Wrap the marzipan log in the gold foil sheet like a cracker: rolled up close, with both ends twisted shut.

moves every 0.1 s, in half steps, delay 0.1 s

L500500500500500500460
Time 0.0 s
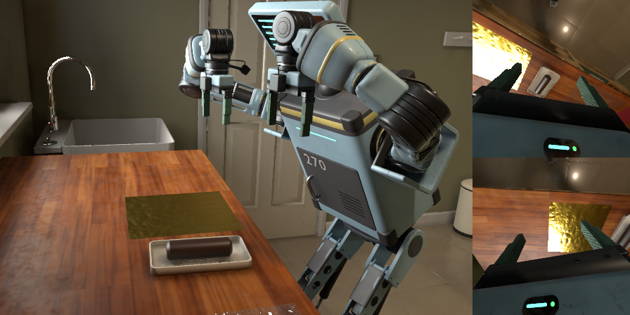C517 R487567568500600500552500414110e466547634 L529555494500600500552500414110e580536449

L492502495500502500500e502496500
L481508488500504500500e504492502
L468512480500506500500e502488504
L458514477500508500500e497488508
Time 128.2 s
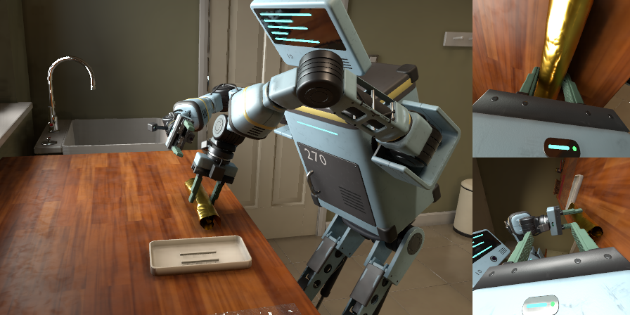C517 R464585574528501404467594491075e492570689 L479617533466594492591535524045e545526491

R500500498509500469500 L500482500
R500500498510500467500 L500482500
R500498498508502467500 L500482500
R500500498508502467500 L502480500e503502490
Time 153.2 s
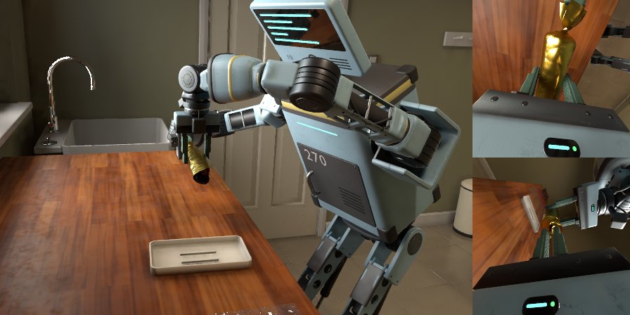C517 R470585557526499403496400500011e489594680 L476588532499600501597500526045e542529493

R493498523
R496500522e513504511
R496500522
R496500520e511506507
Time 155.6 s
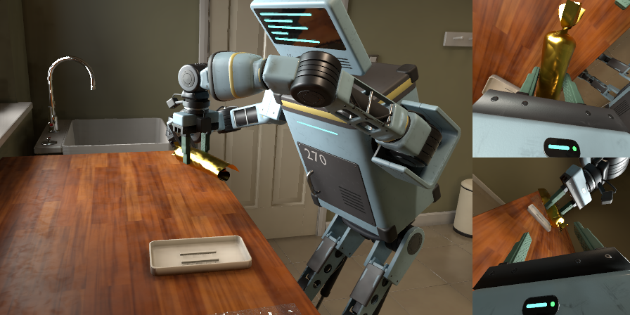C517 R466586569526500403452413487085e494591686 L476587532499600500575500567045e543526495

R499498506507500471500 L500500500500472500500
R499498508507500471500 L500498500500472500500
R497498510507500471500 L500498500500470500500
R497500510507500469500 L500498500500470500500
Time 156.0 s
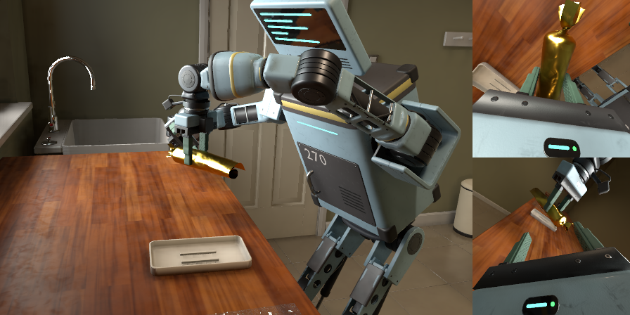C517 R466585571526499403434427483085e495588688 L476587532499600500558500581045e543525495

R497500510510500467500 L500498500500468500500
R497502510510500467500 L500498498500468500500
R497500510510500467500 L500500498500468500500
R497500512510500467500 L500500500500466500500e503490510
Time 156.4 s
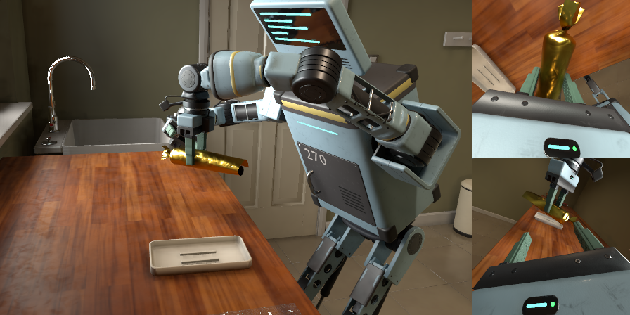C517 R465585573525500403417448478085e495584689 L476587532499600500537500593045e544524496

R497500512508500467500 L500498500500466500500
R499502512508500467500 L500496500500466500500
R499500510510500465500 L500498502500466500500
R499498508510500465500 L498500500500466500500
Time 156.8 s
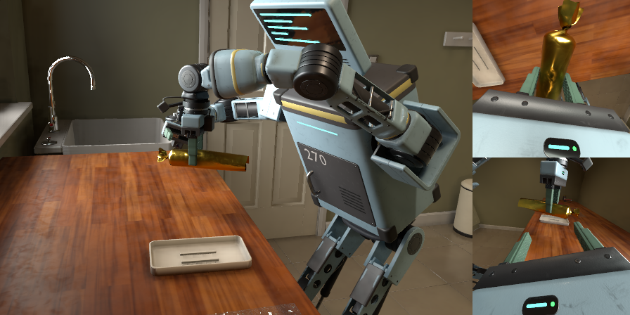C517 R465585575525500403407473476085e496580691 L476587532499600500511500599045e544523498

R500498504510500465500 L500498500500464500500e498506496
R500500502510500463500 L500498500500464500500
R500500500510500463500 L500500500500464500500
R500498500510500465500 L500498502500464500500
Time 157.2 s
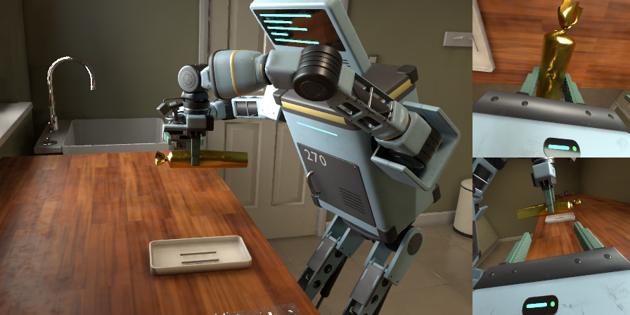C517 R464585576525500403403502475085e496578691 L475587532499600500483500599045e544523498

R500500500510500465500 L502498502500464500500e500498500
R500500500510500465500 L502498500500464500500e499504494
R500500500510500463500 L502498500500464500500
R500500500510500463500 L500500500500466500500
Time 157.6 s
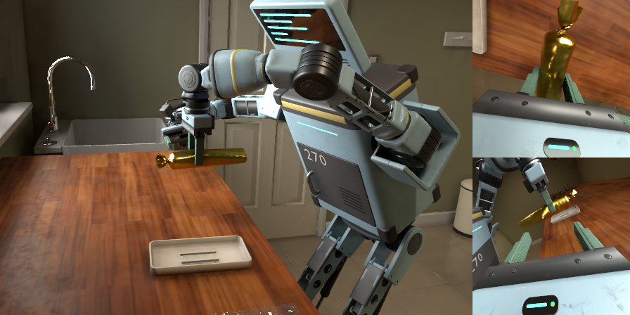C517 R464585576525500403408530476085e495578691 L476587533499600500457500590045e544523498

R500500500508500467500 L500498500500466500500
R500500498507500471500 L500498500500464500500e500502498
R500500498504500482500 L500498500500464500500
L500500500500466500500e498504498
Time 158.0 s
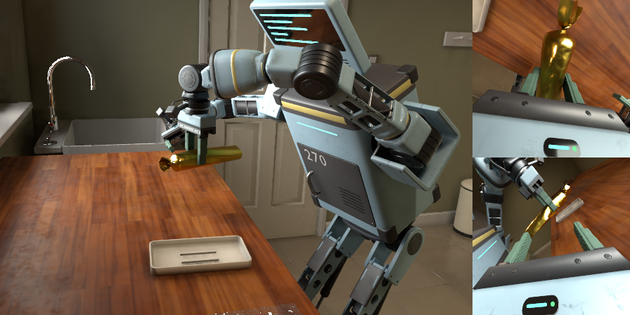C517 R464585575525500403416550478085e495578691 L475587533499600500434500575045e544523498

L500498500500466500500
L500498500500466500500
L500498500500468500500e500500498
L502498500500468500500
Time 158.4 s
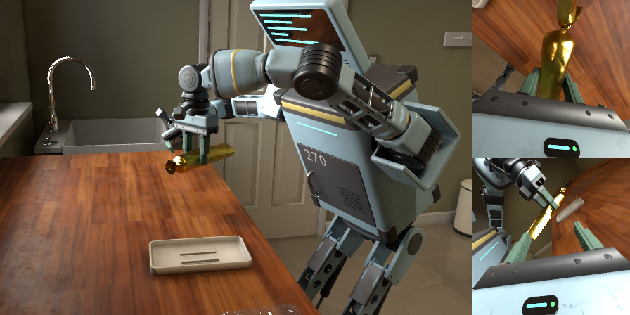C517 R464585576525500403416550478085e495578691 L475587533499600500417500556045e544523498

L500498500500468500500e498502496
L500498500500470500500
L500500500500470500500
L500500500500470500500
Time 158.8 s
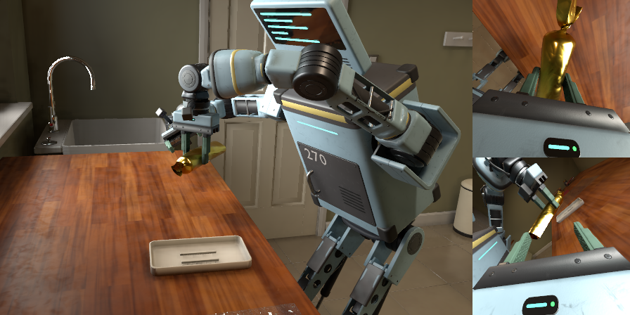C517 R464585575525500403416550478085e495577691 L475587532499600499406500535045e544523498

L500498500500472500500
L500498500500472500500
L500498500500474500500e499508494
L500498500502474500500
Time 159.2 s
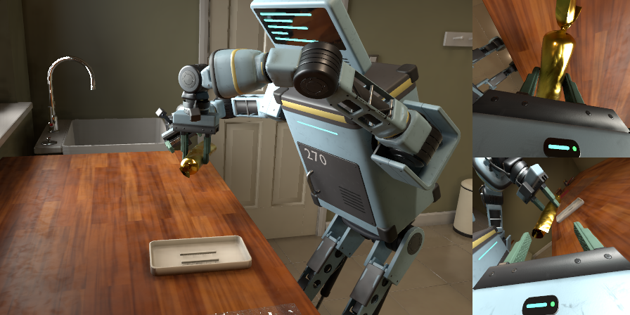C517 R464585576525500403416550478085e495577691 L475587533500600499401500514045e544523498

L500500498502476500500
L500498500500478500500
L500498500500478500500
L500498500500478500500
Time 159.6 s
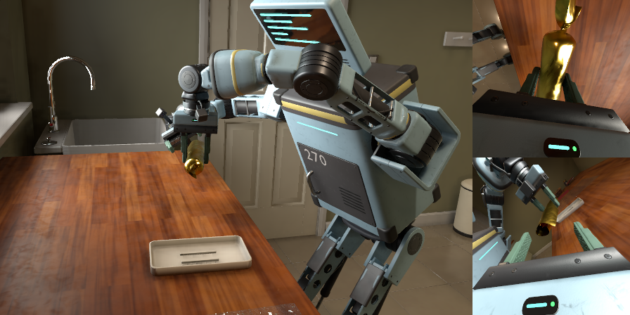C517 R464585576525500403416550478085e495577691 L475587532500600500400500496045e544523498

L502498500500480500500
L502498502500482500500e498504498
L500500500500484500500
L500500498500486500500e497506494
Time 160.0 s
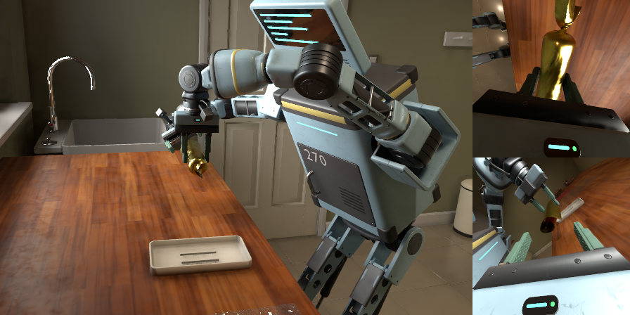C517 R464585576525500403416550478085e495578691 L475588532500600500402500482045e544523498

L500498500500488500500
L500498500500490500500
L500498502500494500500
L500498502
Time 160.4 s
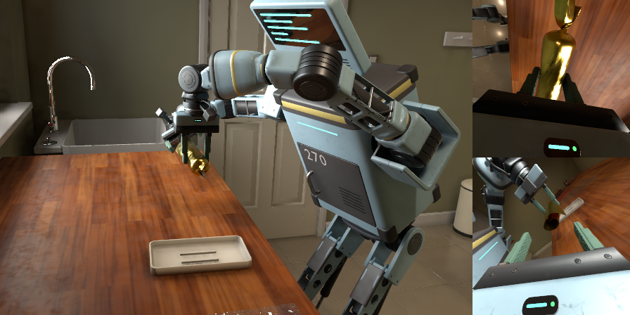C517 R464585576525500403416550478085e495577691 L475587532500600500403500475045e544523497

hold
hold
R500498496500500502511
R503498490
R506498485500500502500
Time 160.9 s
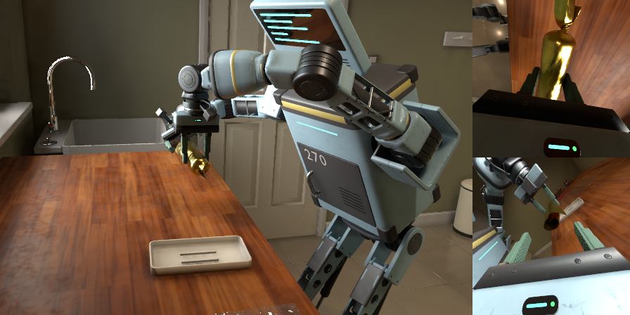C517 R464585575525500403416549478096e495578691 L475587532500600500403500475045e544523497

R506500481500500504500
R505500476499500506500
R505500474499500506500
R507498475497500506500
